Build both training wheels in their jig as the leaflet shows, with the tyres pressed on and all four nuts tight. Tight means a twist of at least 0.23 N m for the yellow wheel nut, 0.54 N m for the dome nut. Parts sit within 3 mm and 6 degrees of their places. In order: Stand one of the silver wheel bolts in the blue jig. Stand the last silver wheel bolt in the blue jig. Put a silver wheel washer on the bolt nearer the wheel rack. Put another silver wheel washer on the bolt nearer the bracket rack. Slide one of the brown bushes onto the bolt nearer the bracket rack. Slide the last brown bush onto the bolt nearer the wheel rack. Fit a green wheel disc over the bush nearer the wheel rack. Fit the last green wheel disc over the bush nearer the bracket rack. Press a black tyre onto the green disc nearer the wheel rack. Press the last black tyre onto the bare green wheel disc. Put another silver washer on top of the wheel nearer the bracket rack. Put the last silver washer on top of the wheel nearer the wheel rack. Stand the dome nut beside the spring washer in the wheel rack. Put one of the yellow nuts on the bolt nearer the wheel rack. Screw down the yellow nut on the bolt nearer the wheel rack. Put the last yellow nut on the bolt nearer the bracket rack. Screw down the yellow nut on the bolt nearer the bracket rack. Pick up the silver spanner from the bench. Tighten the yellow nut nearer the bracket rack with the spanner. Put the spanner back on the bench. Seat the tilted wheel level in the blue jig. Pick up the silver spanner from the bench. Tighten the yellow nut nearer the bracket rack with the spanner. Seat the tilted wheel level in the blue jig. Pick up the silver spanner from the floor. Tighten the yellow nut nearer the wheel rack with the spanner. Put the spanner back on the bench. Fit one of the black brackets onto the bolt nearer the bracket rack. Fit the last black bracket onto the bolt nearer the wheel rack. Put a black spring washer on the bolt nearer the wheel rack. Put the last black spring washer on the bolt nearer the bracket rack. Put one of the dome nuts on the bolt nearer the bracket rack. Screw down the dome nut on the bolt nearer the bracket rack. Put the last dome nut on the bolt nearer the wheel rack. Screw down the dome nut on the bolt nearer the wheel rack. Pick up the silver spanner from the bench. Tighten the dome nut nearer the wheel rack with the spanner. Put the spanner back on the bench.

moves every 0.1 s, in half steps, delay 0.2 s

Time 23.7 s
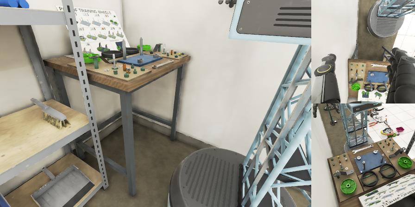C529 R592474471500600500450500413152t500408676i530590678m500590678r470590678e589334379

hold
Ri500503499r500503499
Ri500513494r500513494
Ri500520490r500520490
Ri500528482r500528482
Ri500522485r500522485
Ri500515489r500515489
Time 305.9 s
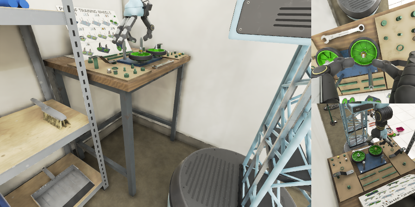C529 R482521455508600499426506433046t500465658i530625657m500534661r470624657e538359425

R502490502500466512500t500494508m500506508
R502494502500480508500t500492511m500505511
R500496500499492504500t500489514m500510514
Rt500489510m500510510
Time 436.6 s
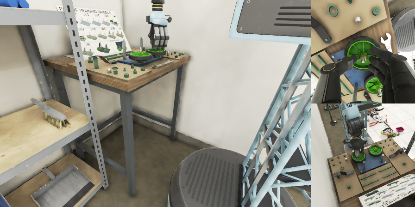C529 R504530489500600500565500424033t500471676i530527678m500527678r470527678e570371456

R498500498
Rt500502500i500497500m500497500r500498500
Rt500504500i500495500m500495500r500496500
Ri500495500m500495500
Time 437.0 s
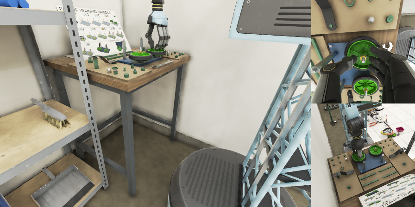C529 R504530489500600500577500436033t500471676i530527678m500527678r470527678e571372457

Rt500504500i500495500m500495500r500496500
Rt500504500i500495500m500495500r500496500
Rt500504500i500495500m500495500r500496500
Rt500504500i500495500m500495500r500496500
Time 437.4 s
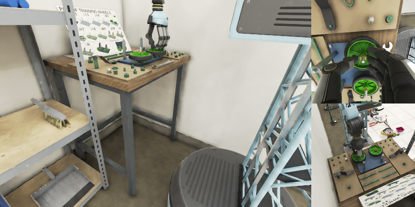C529 R504530489500600500577500436024t500475675i530521678m500522678r470523678e571372457

Rt500504500i500495500m500495500r500496500
Rt500504501i500495500m500498500r500496501
Rt500504501i500495500m500500499r500496501
Rt500499500i500495500m500500499r500495500
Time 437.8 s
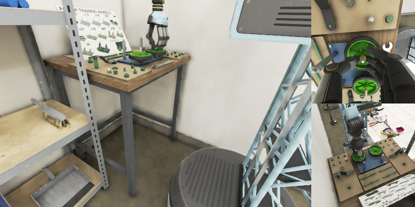C529 R504530489500600500577500436015t500479675i530516678m500517679r470518678e571372457

Ri500495500r500494500
Ri500495500m500499500r500494500
Ri500496500r500494500
Rt500501500i500499500r500499500
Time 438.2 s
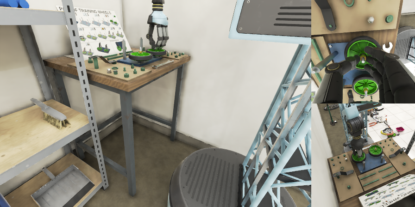C529 R504530489500600500577500436016t500479676i530510678m500518678r470513678e571372457

Rt500504499i500499499m500498499r500499499
R498500500t500507498i500498499m500497499r500499499
Rt500508497i500497498m500496498r500498498
hold
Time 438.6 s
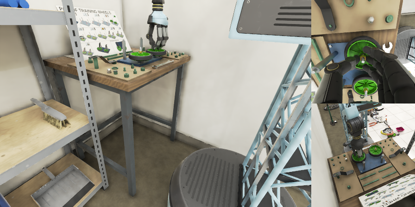C529 R504530489500600500577500436014t500480675i530507678m500518678r470509678e571372457

R500500500t500506498i500498499m500494498r500498499
hold
R500500500500502500500
R500500500500528500500t500504499m500493498
R500500500500566500500
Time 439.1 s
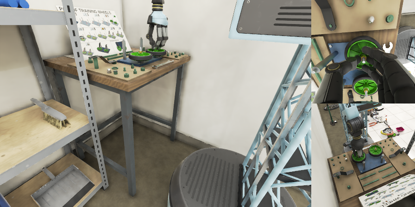C529 R504530489500600500577500436013t500483675i530504676m500519678r470507676e571372457

R500500500500590500500
R500500498500598500500
R502500498500598500500
R500500500498598500500
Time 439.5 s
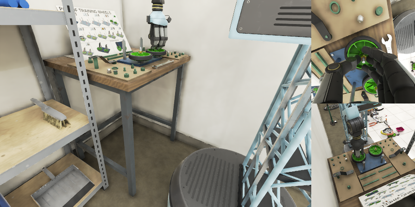C529 R504530489500600500540500408013t500482675i530504676m500518678r470507676e564369452

R500500500498598500500
R500500500500598498500
R500500498500572498500
hold
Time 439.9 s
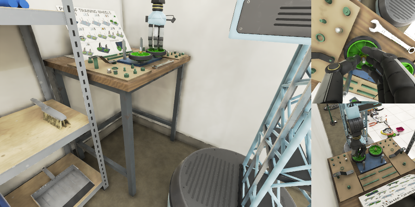C529 R504530489499600500471499404013t500482675i530504676m500518678r470507676e556367447

R502500500500506500500
hold
R498500500500500500500
R498500500500512500500
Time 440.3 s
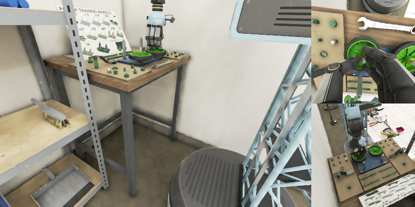C529 R504530489500600500450500413013t500482675i530504676m500518678r470507676e554366445

R500500500500546500500
R500500500500578500500e461494472
R500500500500596500500
R498500500500600500500
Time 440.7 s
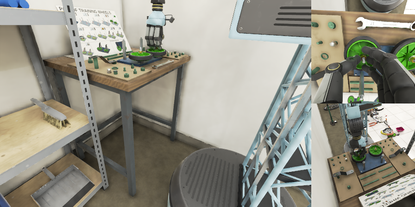C529 R504530489500600500433500425013t500482675i530504676m500518678r470507676e550366443

R500500500500598500500
R500500500500598500500
R500500498500598500500
R500500498500598500500
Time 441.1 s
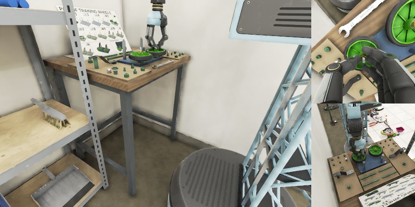C529 R504530489499600500401499486013t500482675i530504676m500518678r470507676e542365437

R500500500500598498500
R500500500500586498500
R498500500500552500500
hold
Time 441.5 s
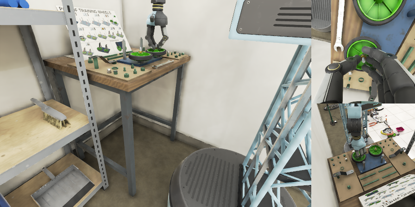C529 R504530489500600500415500553013t500482675i530504676m500518678r470507676e534365431

hold
hold
R500500500500538500500
R500500500500578500500
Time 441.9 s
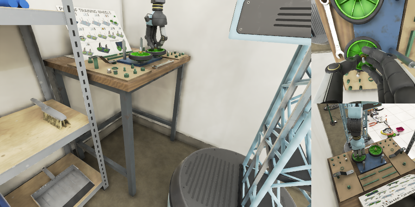C529 R504530489500600500424500565013t500482675i530504676m500518678r470507676e534365431

R498500500500598500500
R498500500500598500500
R500500500500598500500
R500500500500598498500
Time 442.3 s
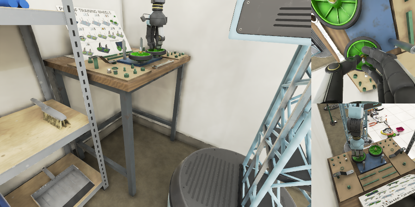C529 R504530489500600500466500594013t500482675i530504676m500518678r470507676e527367426

R500500498500598498500
R500500500500598500500
R500500500500598500500
R500500500500592500500
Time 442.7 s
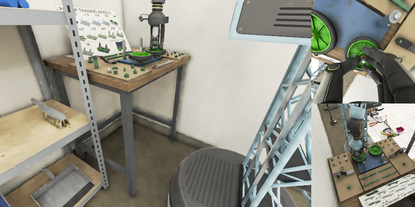C529 R504530489500600500534500594013t500482675i530504676m500518678r470507676e518369420

R498500500500560500500
R500500500
Rt500505498m500495499r500499500
Ri500499500
